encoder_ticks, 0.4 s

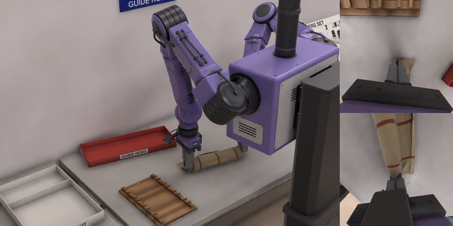R joints 106 20 44 137 -94 -61 62, 248 -86 830, -1 0 -100, 95 -31 -1, 7. L joints 131 -3 21 132 -85 -16 2, 318 134 832, 1 0 -100, 95 -30 1, 6. Torso joints 782. Base. Camera -719 1210 1815, 64 -61 -46, -70 -71 -2
3254,2273,2548,3604,978,1359,2752,7,3536,2011,2288,3545,1082,1865,2072,6,782,0,0,2048

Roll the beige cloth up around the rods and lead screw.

3280,2263,2580,3593,1039,1357,2725,8,3556,2077,2289,3551,1167,1823,1957,2,782,0,0,2048
